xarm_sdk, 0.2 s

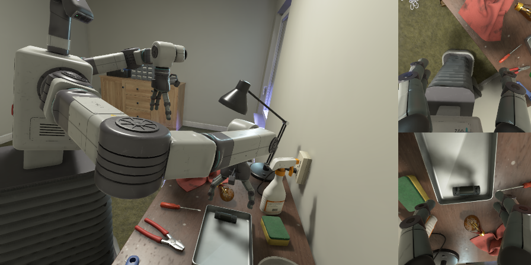R 487 -479 856, 0 1 -100, -66 75 0, 112, tips 0 -65 146, 12 64 147, -12 64 147. L 407 -81 1054, 0 0 -100, 0 -100 0, 126, tips 0 75 145, 12 -74 147, -12 -74 147. Camera 49 -885 1297, 54 77 -35, 83 -54 9
right.set_servo_cartesian([486.6, -479.0, 856.3, 179.8, 0.2, -138.8])
right.set_gripper_position(754)
right.move_thumb(0.0, -65.3, 145.9)
right.move_index(11.5, 63.7, 147.1)
right.move_middle(-11.5, 63.7, 147.1)
left.set_servo_cartesian([407.0, -81.3, 1054.2, -179.9, 0.1, 0.0])
left.set_gripper_position(850)
left.move_thumb(0.0, 75.1, 145.4)
left.move_index(11.5, -74.0, 146.6)
left.move_middle(-11.5, -74.1, 146.5)

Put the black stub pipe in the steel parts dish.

right.set_servo_cartesian([486.1, -478.2, 849.4, 179.8, 0.2, -138.8])
right.set_gripper_position(652)
right.move_thumb(0.0, -58.3, 145.9)
right.move_index(11.5, 53.7, 147.1)
right.move_middle(-11.5, 53.7, 147.1)
left.set_servo_cartesian([407.0, -81.3, 1054.3, -180.0, 0.1, 0.1])
